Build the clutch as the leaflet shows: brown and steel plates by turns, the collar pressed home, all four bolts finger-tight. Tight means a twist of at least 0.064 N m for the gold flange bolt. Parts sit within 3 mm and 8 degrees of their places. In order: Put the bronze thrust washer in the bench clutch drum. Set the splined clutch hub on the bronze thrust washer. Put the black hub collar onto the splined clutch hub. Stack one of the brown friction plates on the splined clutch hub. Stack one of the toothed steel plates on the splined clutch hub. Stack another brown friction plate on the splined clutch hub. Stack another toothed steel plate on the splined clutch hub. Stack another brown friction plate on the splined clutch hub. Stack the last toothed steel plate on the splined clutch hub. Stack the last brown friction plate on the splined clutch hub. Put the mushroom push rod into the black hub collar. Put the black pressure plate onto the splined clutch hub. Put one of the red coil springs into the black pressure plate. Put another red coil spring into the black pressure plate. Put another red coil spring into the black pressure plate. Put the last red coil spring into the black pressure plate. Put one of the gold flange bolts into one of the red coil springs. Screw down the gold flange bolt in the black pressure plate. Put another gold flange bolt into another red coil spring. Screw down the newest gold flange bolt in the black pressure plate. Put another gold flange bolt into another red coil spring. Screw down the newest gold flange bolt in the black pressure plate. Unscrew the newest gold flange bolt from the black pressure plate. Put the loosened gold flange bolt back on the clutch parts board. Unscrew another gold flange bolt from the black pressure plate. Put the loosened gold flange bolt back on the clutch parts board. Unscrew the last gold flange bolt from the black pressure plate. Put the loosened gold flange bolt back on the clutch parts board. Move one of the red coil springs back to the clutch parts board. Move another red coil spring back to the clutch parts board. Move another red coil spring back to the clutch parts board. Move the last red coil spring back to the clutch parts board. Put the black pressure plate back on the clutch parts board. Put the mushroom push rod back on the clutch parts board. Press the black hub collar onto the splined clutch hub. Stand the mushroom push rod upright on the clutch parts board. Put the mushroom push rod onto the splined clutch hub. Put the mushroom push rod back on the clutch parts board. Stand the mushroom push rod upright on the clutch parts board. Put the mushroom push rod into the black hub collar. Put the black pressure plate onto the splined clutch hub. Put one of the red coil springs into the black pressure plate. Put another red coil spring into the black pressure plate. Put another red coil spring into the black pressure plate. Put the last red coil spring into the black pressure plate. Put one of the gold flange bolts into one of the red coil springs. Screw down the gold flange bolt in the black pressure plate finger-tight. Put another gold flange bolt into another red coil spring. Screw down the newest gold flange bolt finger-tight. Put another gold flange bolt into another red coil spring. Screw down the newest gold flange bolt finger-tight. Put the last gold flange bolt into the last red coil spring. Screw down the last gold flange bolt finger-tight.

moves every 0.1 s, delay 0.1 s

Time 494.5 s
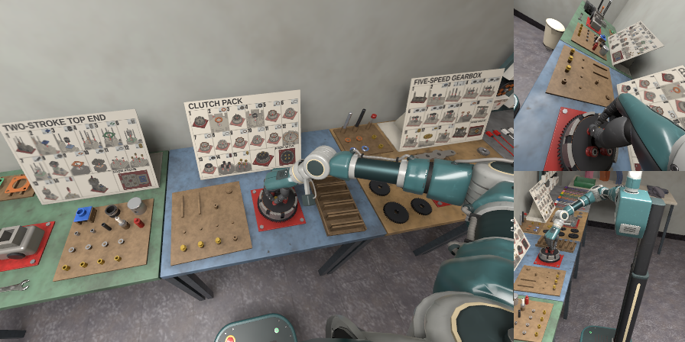C553 R518656339501600500401501511000t524542622i516555625m507545563r490543556l478541551e602577295 E489553

R503502502500455499500
R503502503500447499500
R503502503499444499500t492502499e461507528
R502501504499444499500
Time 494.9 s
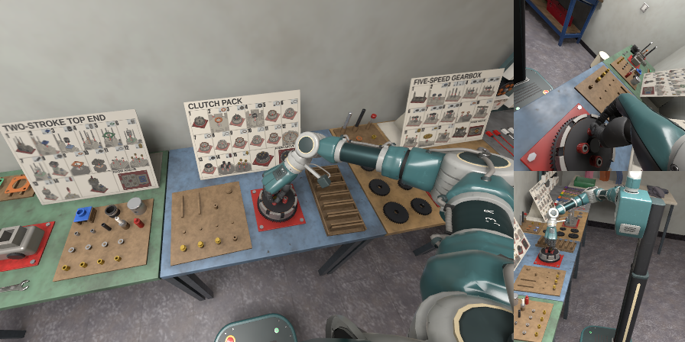C553 R518656338501600500411501454000t523546621i516555626m507545563r490543556l478541551e594579302 E489553

R501501503500443499500
R501501503500443499500e456497524
R500500503500443498500
R499499502500443498500
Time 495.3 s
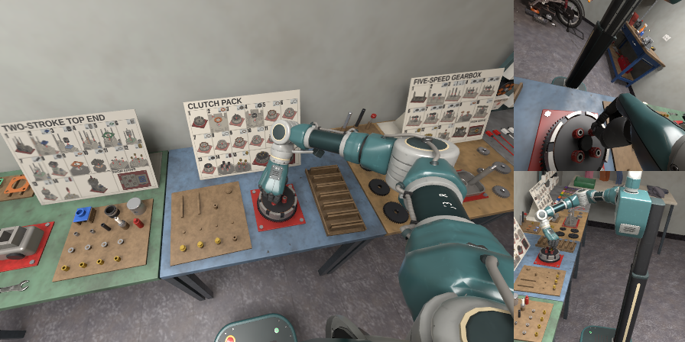C553 R519656339500600500474500403000t521546621i516554625m507545563r490543556l478541551e576579313 E489553

R498499500500444499500e469493513
R498499500500451499500
R498499500500471499500t495494503i500501500m500499511r500498510l501498509
R499499499500490499500t495495503
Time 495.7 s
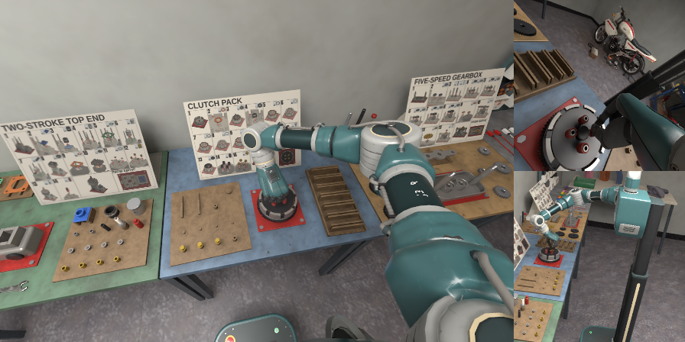C553 R519656339501600500555500417000t520544621i516553625m507545563r490542556l478541551e563576318 E489553

Rt495497502
Rt497498501
Rt498502499i500496499l500500499
R498499498t499503499i501495499m500500499r500500499
R496499496500503501500t498499499i500500499
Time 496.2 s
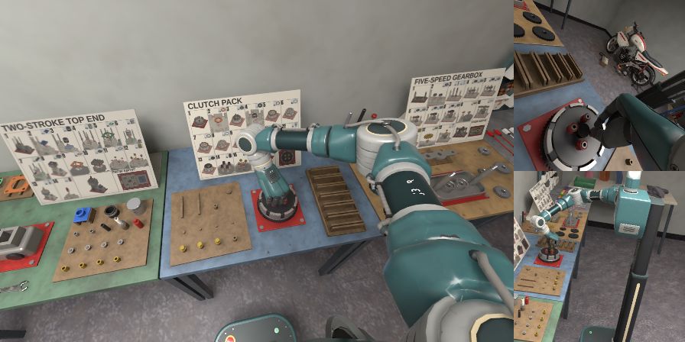C553 R519656339501600500558500419000t517540624i516554625m507544574r490541566l479539559e563576318 E489553

R494499495500512501500t498493500i499507500m500499500r500499500l500500501
R495499496500532501500t498490500i499510500m500500501r500500501
R496498496500550501500t497490501i498511501e521506491
R499499498500558501500t498493500i499507500e530505488
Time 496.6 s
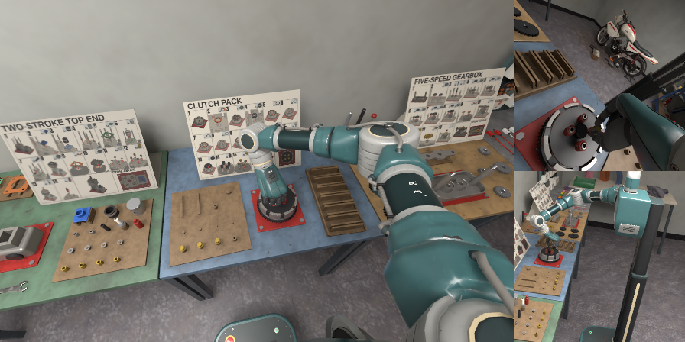C553 R518656338500600500529500404005t516532624i516561625m507544574r490540566l478539560e568578316 E489553

R501499499501559501500t499498500i499502500
R501499499501559501500e543504479
R500499499500560501500t500501500i500499500
R499500499500560501500e544498472
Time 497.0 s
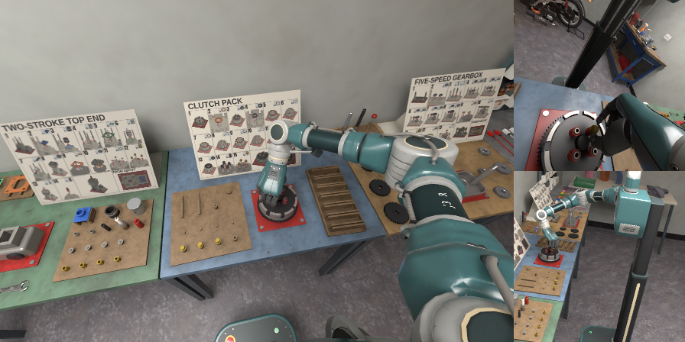C553 R518655338501600500445501416011t514528624i515565625m507544574r490540566l478539560e585580307 E489553

R499500498501558501500
R499499498501553501500
R499499499501549501500e529490478
R499499499501543501500
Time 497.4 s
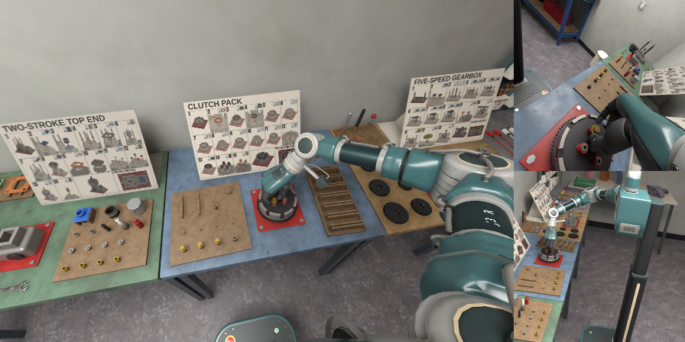C553 R517656338501600499401501483010t515529624i515565625m507544574r490540566l478539560e599577297 E489553

R499499499501537501500
R499499498501533501500e512498487
R498499498501532501500e510510484
R498499498500533501500e507525479
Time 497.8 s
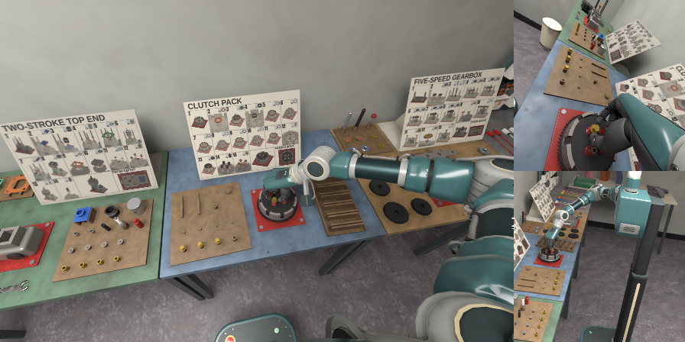C553 R518656338500600500407501537010t515529624i515565625m507544574r490540566l478539560e605576291 E489553

R499499499500535500500e504533477
R500500499501537500500
R499500500501542500500
R498499500501548500500
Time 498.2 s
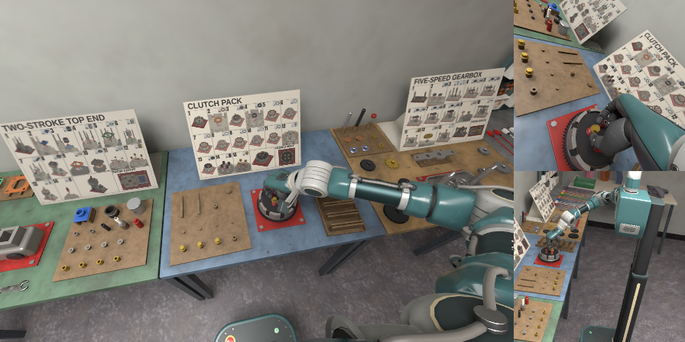C553 R517656338500600499438500579010t515529624i515565625m507544574r490540566l478539560e604589283 E489553

R498499500501554500500
R499500500500558500500
R499501499500559499500
R499501499500559499500e447536511
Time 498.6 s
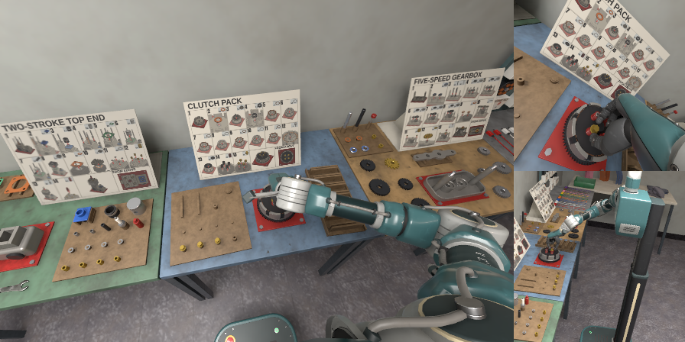C553 R517656339498600500514501599010t515529624i515565625m507544574r490540566l478539560e589607284 E489553

R499501498500546499500
R499500498500523498500
hold
hold
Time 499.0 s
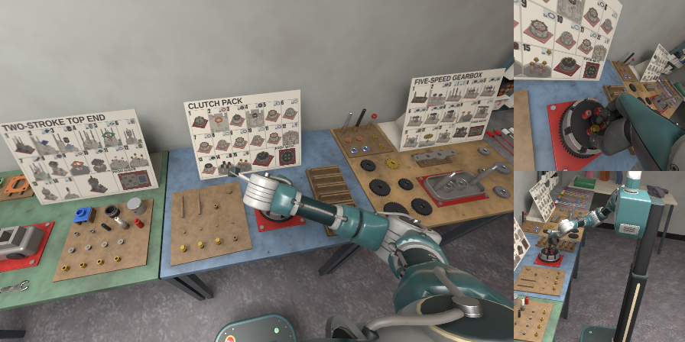C553 R518656338500600500562500578010t515529624i515565625m507544574r490540566l478539560e579614286 E489553

hold
R498500499499499500500t500504500i500496500
R498499500499497500500
R499499500500495500500t500504500i500496500
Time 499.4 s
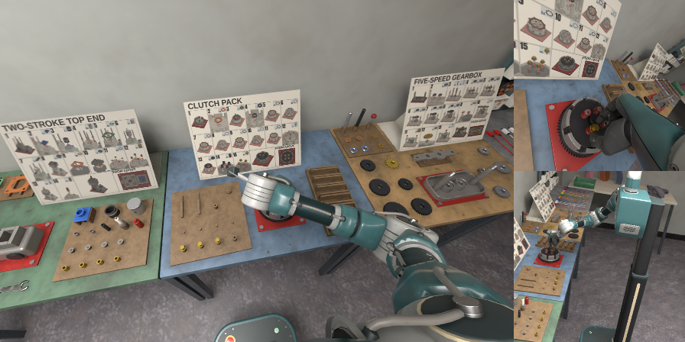C553 R518656338500600500562500579009t515530624i515564625m507544574r490540566l478539560e578614286 E489553

R500500499500492500500t500504500i500496500
R500500498500483500500t500504500i500496500
R499499498500471500500t500499500i500496500e529480498
R499500499500458499500t501502499i501497499
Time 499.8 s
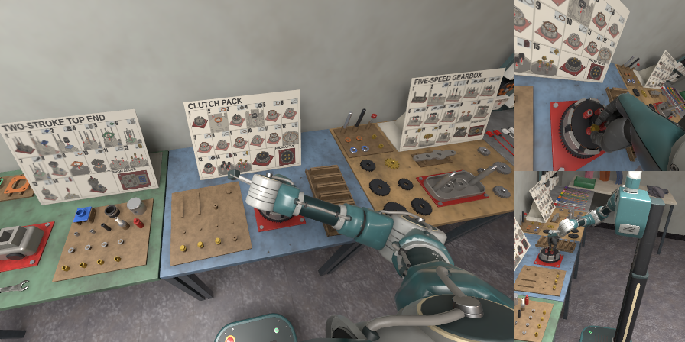C553 R518656338500600499549501587003t515534624i516560626m507544574r490540566l478539560e582611286 E489553

R499500499500449500500t501507498i501493497m500500498r500500498l501500498
R499499498500445500500t501511497i502490496m500500497r500500497
R499499498500445500500m500500497l501500497e535458497
R499499498500449501500t498509497i502489496m500500497r500500497
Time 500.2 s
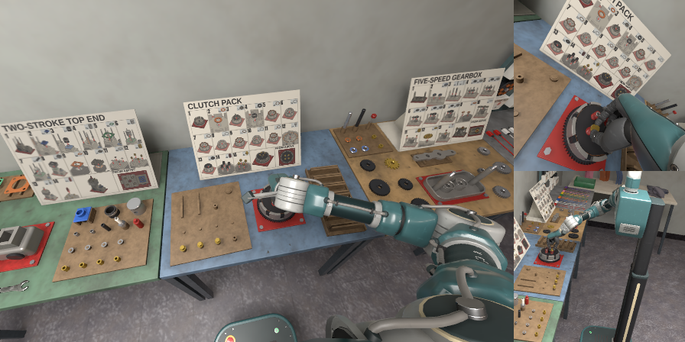C553 R517656338501600499482501598001t517535624i516559625m507544572r490540564l479539558e598598283 E489553

R500500499499453501500m500500497r500500497l501500497e516462509
R500499499499458501500m500500497e507461517
R501499501500464501500m500500497r500500497l500500498e501463520
R502499502500468501500m500500497l500500498e497470519
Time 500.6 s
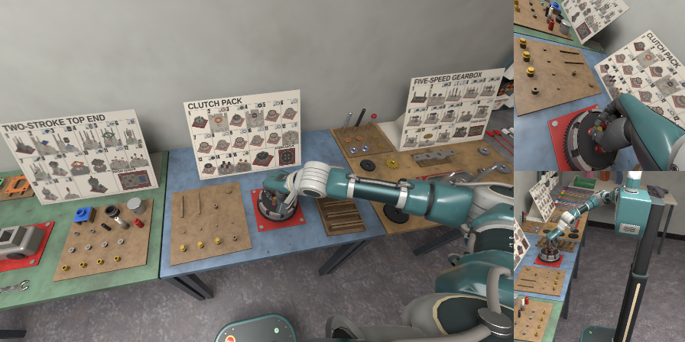C553 R517656338501600499418501558000t517538623i516556624m507544568r490540561l479539555e605578290 E489553

R502499501500470500500
R501500502500469499500m500500497r500501498l500501498
R500500501500467500500
R500499501500466500500e486506512
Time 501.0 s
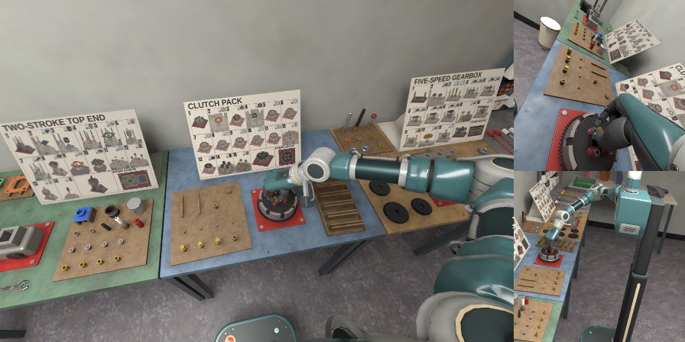C553 R518656338501600500401501515000t518539623i517556624m507544565r490541558l479540553e602575296 E489553

R500499501500461500500t495505498m500501498r500501498l500501499
R499499502500452500500t497506498i501493498
R498499502500446500500e463507528
R498499502500444500500r500502499l500501499
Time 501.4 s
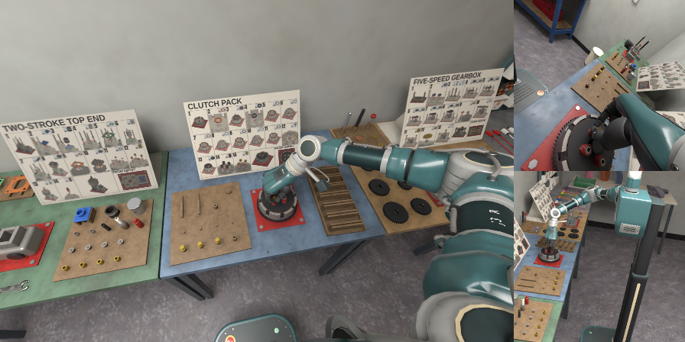C553 R518656338500600500407500463000t520541622i517555624m507545563r490542556l478541551e595578301 E489553

R497498503500444499500
R497498502500444499500t495503499i501493498e454499526
R496498501500444499500
R496497501500444499500
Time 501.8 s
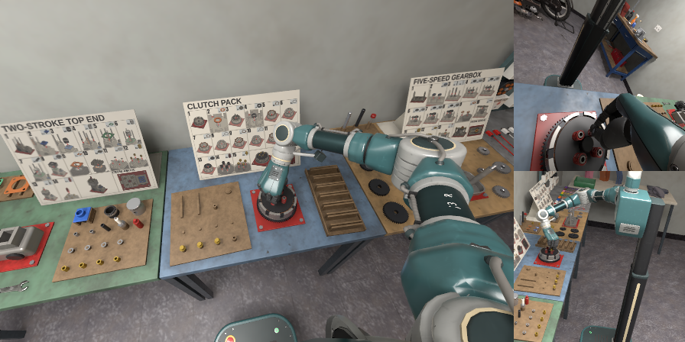C553 R518657338500600500474500404000t522543622i517554624m507545562r490543555l478542551e573578314 E489553

R496497500500444499500e465493515
R495498499500444499500t494503499i501493497e469490513
R496498499500458499500
R496498499499480499500
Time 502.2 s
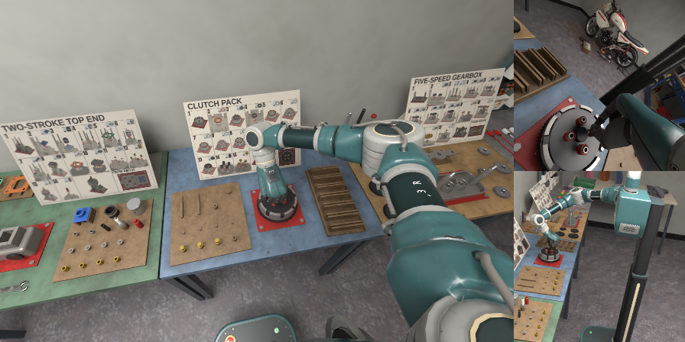C553 R518656338500600500544500410000t522544622i517554624m507545562r490543555l478542551e564576318 E489553

hold
R496498498500499500500
hold
hold
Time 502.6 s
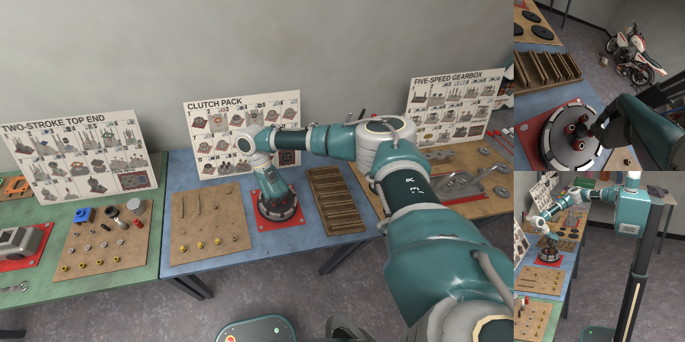C553 R518656338500600500559499419000t522544622i517554624m507545562r490543555l478542551e562575319 E489553

R494499499500501500500t494501500i501495498m500499501r499499501l501499501
R493498499501504501500t494494502i500501500m499501504l501498503
R493498498501518501500t493487503i499508501m499499509r500497506l501498506
R494498497501538501500t493484503i499509501m500499509r500498509l501498507
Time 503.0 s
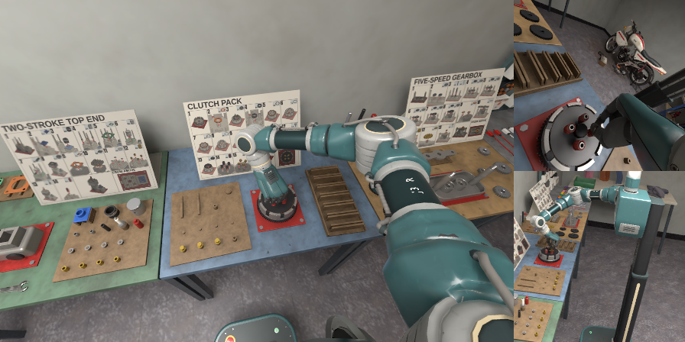C553 R518656338500600500554500416000t523545621i516556625m506545565r490542557l478541552e563575318 E489553

R495499498500550501500t491482503i499507501l500499505e522507491
R496500499500553501500t488482503m500499503r500500504l500500503e527506489
R498499499500554501500t493491501m500500502r500500502e534506485
R500499498500555501500t499500500
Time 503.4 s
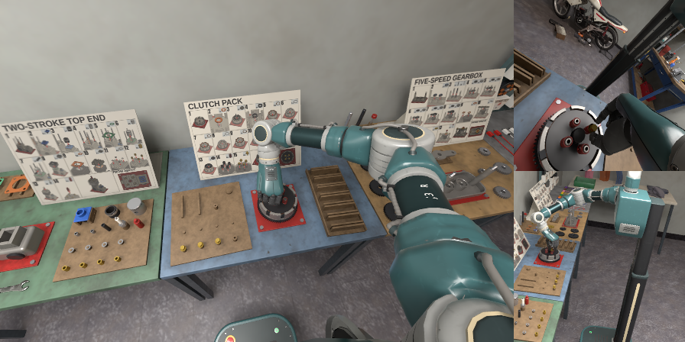C553 R517656338500600501485501401012t513526625i516564626m506543573r490540565l478539559e575578313 E489553

R501499498500555501500t503504500e541501478
R500499498500554501500
R498498499500554501500
R498499499500554501500e537494473
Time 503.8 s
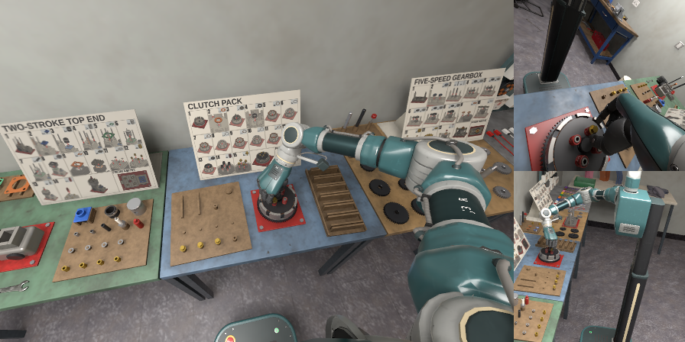C553 R517656338501600500419501442010t515529625i515564626m507544574r490540566l479539559e592578303 E489553

R498499499500549501500
R499499498501542501500
R499499498501536501500e516489488
R499499499501533501500
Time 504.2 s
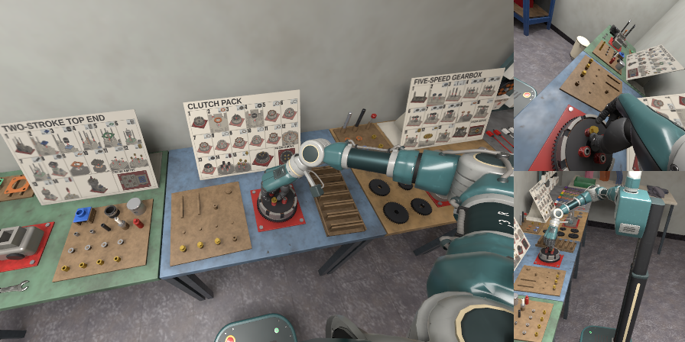C553 R517656338501600500400501507010t515529625i515564626m507544574r490540566l479539559e602574295 E489553

R498499499500531501500
R498499498500529501500e507507489
R498499498500529501500
R499499498500532500500
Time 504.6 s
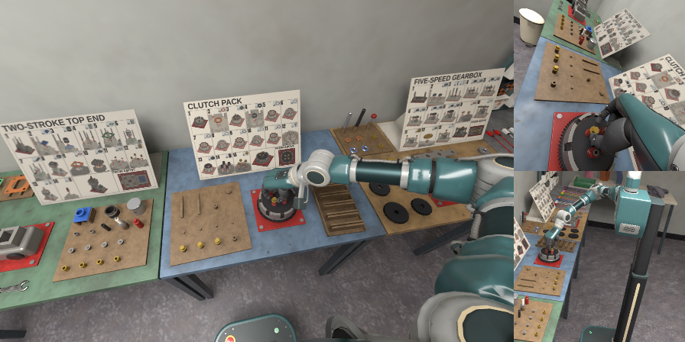C553 R517655338500600500413500549010t515529625i515564626m507544574r490540566l479539559e605575291 E489553

R499499499501536500500
R498499500501539500500
R498499500501545500500
R499500500501551500500e479531504
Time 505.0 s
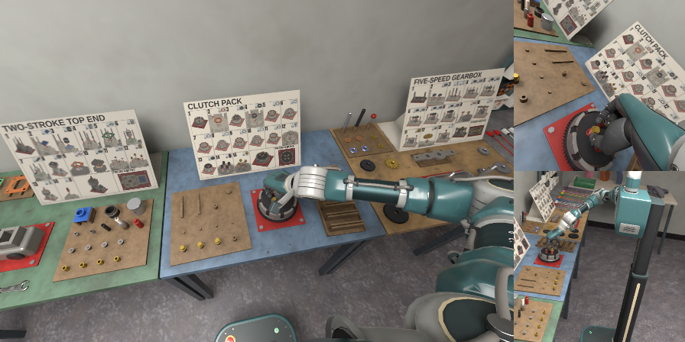C553 R517655338500600500451500587010t515529625i515564626m507544574r490540566l479539559e602586288 E489553

R499500500501554500500
R499500500500554500500
R499501499500554500500e458534512
R499501498500552500500
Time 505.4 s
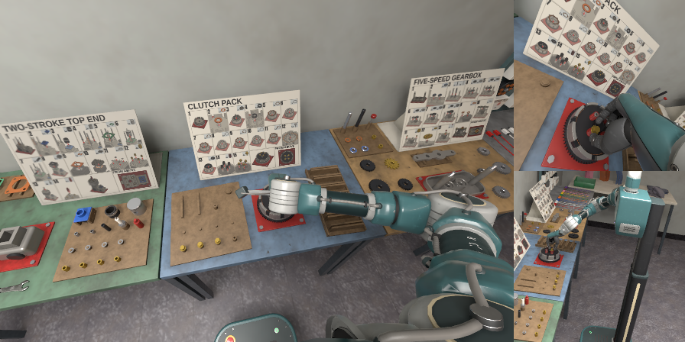C553 R517656339499600500527500596010t515529625i515564626m507544574r490540566l479539559e588601292 E489553

R499500498500534499500
R499501498499513498500
hold
hold
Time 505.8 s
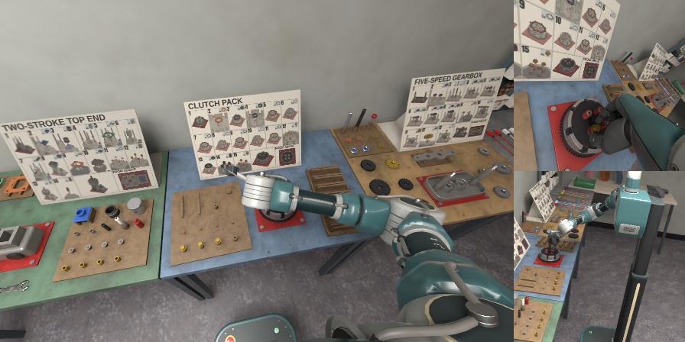C553 R517656338500600501563500578010t515529625i515564626m507544574r490540566l479539559e580606293 E489553

R501500499499499500500t500503500i500497500
R502500499499497500500t500506500i500494500
R501500499499495500500t500506500
R500500499500492499500t500506500i501494500
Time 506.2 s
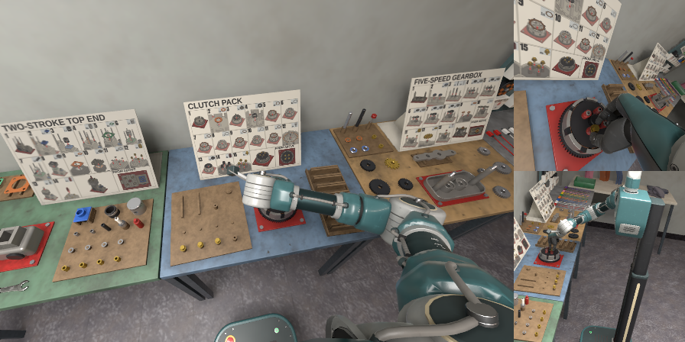C553 R518656338500600500561500579004t515533625i515560626m507544574r490540566l479539559e582605293 E489553

R500500499500483499500t500502499i500498499
R500500499500471500500t500505498i501494498m500500499r500500499e527480496
R500500499500458500500t501510496i502490496m500500497r500500497l500500498
R499499498500449500500t501512496i502488496l501500497
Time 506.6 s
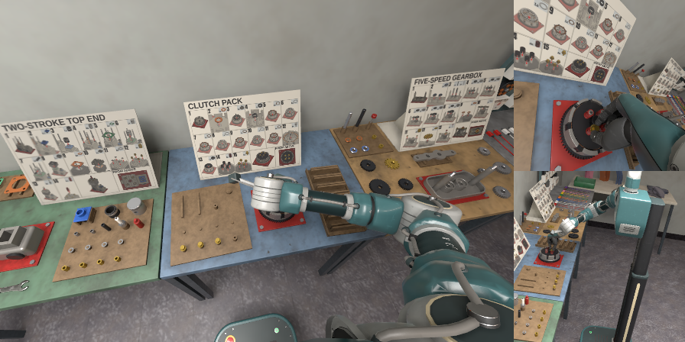C553 R518656339500600499539500592002t515535625i516559626m507544574r490540566l479539559e588601292 E489553

R499499498500445500500m500500497r500500497e538463489
R499499498500445501500t498511497m500500497r500500497l501501498
R499499498499449501500t496510497i502488496m500500497r500500497l500500498
R500500499499454500500m500500497r500500497l500500498
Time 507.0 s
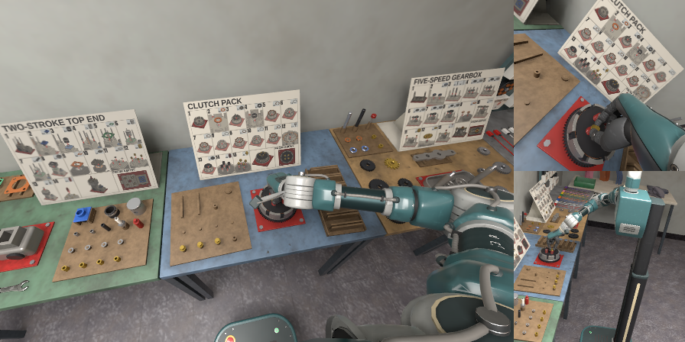C553 R517656338501600499455501589000t518537624i516557625m507544570r490540562l479540556e604584288 E489553

R500500500500459501500e505469510
R501499501500466501500i502489496m500500497r500501497l500501498
R502499501500471500500t499508497m500500497l500501498
R502500501500472500500
